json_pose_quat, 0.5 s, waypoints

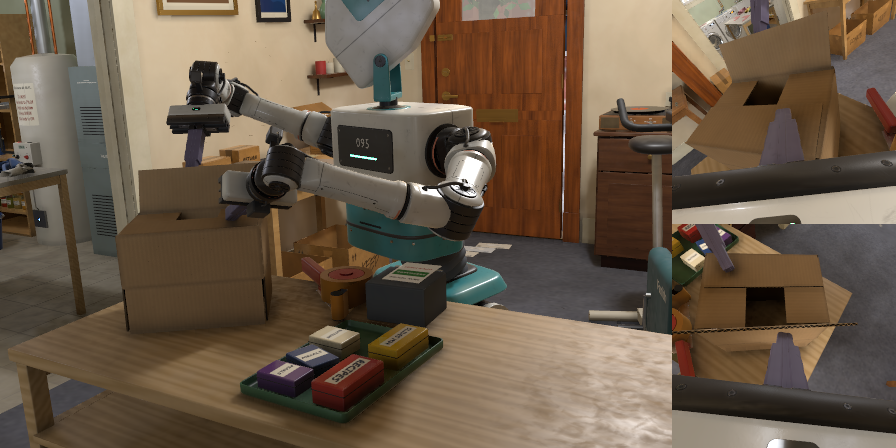R 517 -120 255, 43 45 -78, 73 -68 1, 0. L 530 91 209, -6 -90 -44, -96 18 -22, 0. Base. Camera 1144 1340 517, -55 -80 -24, -82 57 -6
{"right": {"position": [0.517, -0.120, 0.255], "rotation": [0.127, -0.864, -0.377, -0.307], "gripper": 0.000}, "left": {"position": [0.530, 0.091, 0.209], "rotation": [0.340, 0.495, -0.689, 0.407], "gripper": 0.000}, "base": [0.000, 0.000, 0.000]}

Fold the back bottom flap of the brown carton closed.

{"right": {"position": [0.556, -0.052, 0.261], "rotation": [0.123, -0.864, -0.379, -0.307]}, "left": {"position": [0.531, 0.091, 0.201], "rotation": [0.335, 0.501, -0.691, 0.399]}}
